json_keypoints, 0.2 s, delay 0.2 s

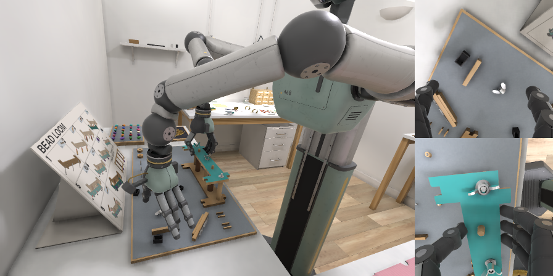R 406 -183 111, 0 0 -100, -100 8 0, 43, tips 0 -31 145, 23 30 147, 0 30 147, -23 30 147. L 621 41 66, 0 0 -100, 36 -93 0, 125, tips 0 71 145, 23 -101 130, 0 -72 147, -23 -102 129. Camera 720 466 456, -43 -82 -37, -90 43 9
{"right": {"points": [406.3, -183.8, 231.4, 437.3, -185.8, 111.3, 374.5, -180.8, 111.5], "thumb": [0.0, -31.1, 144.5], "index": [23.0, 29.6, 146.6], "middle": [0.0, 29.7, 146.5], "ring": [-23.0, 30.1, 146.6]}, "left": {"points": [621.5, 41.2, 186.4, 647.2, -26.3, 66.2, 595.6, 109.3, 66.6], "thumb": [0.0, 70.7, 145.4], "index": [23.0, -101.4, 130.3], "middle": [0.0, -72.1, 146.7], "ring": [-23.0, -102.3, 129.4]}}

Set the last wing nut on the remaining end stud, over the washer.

{"right": {"points": [407.1, -182.6, 230.1, 435.9, -184.7, 109.9, 376.9, -180.1, 110.3], "thumb": [0.0, -29.7, 144.6], "index": [23.0, 27.8, 146.4], "middle": [0.0, 28.4, 146.2], "ring": [-23.0, 28.2, 146.3]}, "left": {"points": [624.5, 51.6, 185.6, 630.5, -20.7, 65.3, 618.1, 124.9, 65.9], "thumb": [0.0, 75.4, 144.9], "index": [23.0, -102.8, 128.9], "middle": [0.0, -73.5, 146.9], "ring": [-23.0, -102.8, 128.9]}}
